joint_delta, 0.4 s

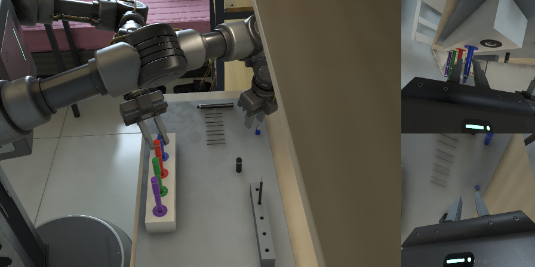R joints 106 3 -139 45 -56 57 -150, 682 -164 983, -9 21 -97, 93 38 -1, 30. L joints 70 9 -80 114 -39 -32 89, 427 -185 994, 20 -85 -48, 97 23 0, 26. Torso joints 720. Base. Camera 382 -942 1742, 14 70 -70, 97 -24 -4

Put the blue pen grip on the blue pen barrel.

R461447447386538572549500 L498501499499502500497500 T502
